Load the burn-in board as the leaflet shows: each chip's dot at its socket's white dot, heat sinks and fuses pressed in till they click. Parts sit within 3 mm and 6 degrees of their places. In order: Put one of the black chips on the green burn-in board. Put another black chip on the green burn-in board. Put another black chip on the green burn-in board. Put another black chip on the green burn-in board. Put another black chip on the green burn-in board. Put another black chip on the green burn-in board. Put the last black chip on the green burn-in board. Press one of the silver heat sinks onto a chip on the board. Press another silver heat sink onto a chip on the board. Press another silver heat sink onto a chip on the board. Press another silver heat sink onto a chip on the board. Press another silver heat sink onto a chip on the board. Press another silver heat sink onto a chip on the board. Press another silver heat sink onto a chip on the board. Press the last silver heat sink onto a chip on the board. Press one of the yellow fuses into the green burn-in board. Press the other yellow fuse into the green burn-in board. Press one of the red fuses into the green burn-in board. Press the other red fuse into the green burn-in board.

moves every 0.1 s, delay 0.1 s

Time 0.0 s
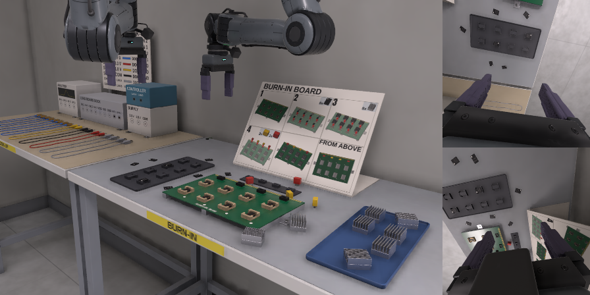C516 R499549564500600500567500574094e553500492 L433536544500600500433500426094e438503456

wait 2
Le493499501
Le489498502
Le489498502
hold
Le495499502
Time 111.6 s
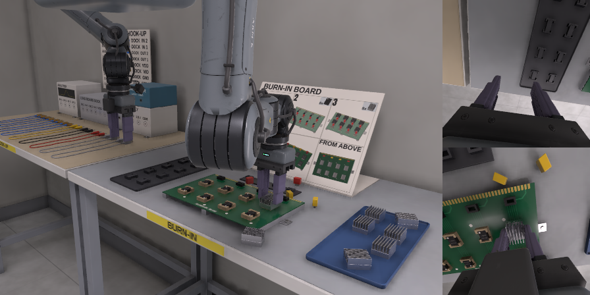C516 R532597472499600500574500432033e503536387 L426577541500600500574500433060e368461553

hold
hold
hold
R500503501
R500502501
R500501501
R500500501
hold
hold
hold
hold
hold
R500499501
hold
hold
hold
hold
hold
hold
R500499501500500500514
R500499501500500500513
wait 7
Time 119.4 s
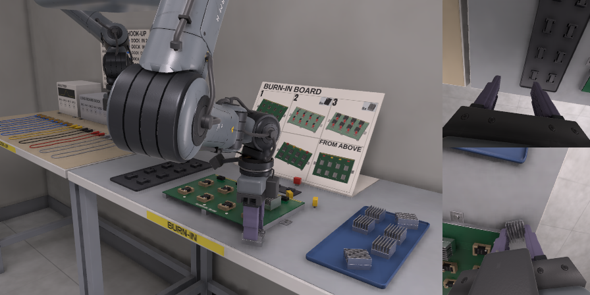C516 R519600437500600499468499405033e486523360 L426577541500600500574500433060e368461553

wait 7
R500497500
R500495500
R501491500
R500486500
R500481500
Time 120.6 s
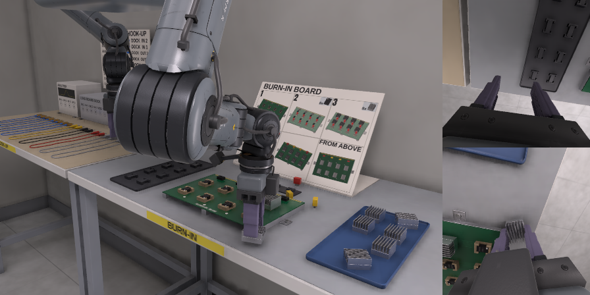C516 R519598437500600500468500405033e489523358 L426577541500600500574500433060e368461553

R500478501500499500500
R500479507500498500500
R500482513500495501500
R500488519500489501500
R498495523500484500500
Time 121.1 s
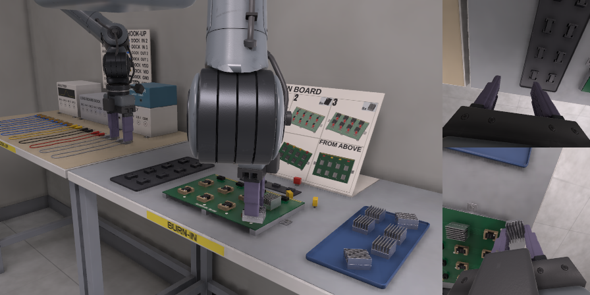C516 R520587440500600500471500404033e507524355 L426577541500600500574500433060e368461553

R499499525500482500500
R499499525500482501500
R498499525500482501500
R499500525501481500500
R500500524501481500500
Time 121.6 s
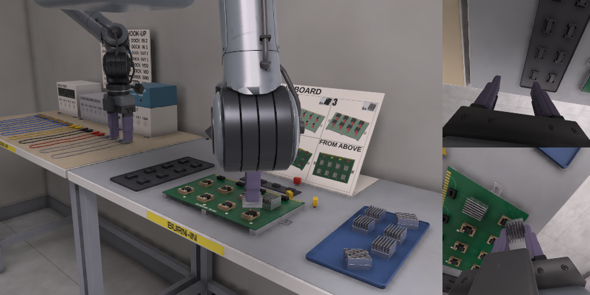C516 R519586453500600499504499400033e512529366 L426577541500600500574500433060e368461553

R499500524500482500500
R499500525500482500500
R499500525500482500500
R499500524500481500500
R499500524500481500500
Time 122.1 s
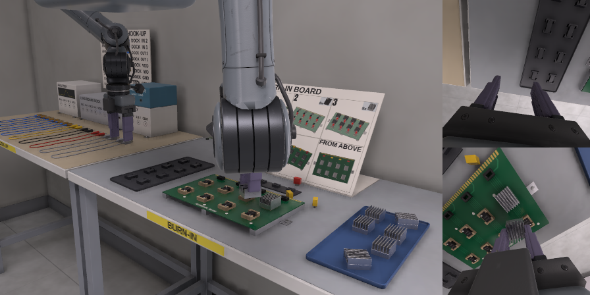C516 R519586466500600499539499408033e512534378 L426577541500600500574500433060e368461553

R500500524501482500500
R499500525501482501500
R499502524500483501500
R499505523500485500500
R500509515500491499500
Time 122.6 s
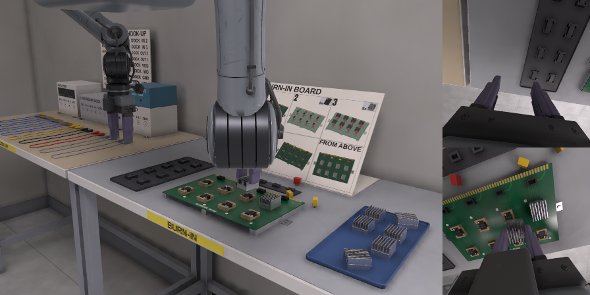C516 R519587480499600500568500427033e510536391 L426577541500600500574500433060e368461553

R500511507500497500500
R500509503
R500506501
hold
hold
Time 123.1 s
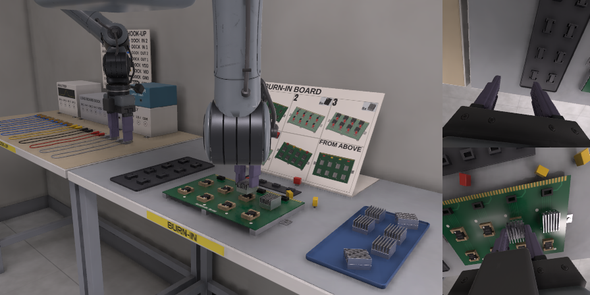C516 R519591484499600499574500433033e508537395 L426577541500600500574500433060e368461553

hold
hold
R500502500
R501503500501500499500
R501503500
R501503499
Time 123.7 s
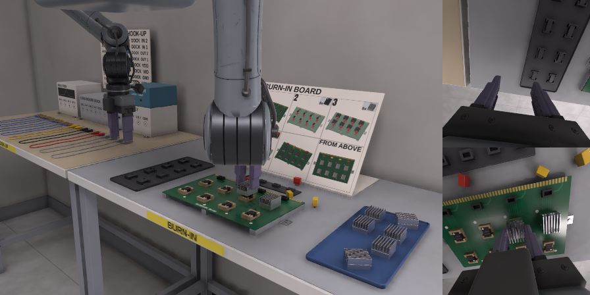C516 R519592484500600500574500433033e508537395 L426577541500600500574500433060e368461553

R500504500
R500504500
R500503500
R500503500
R500504500
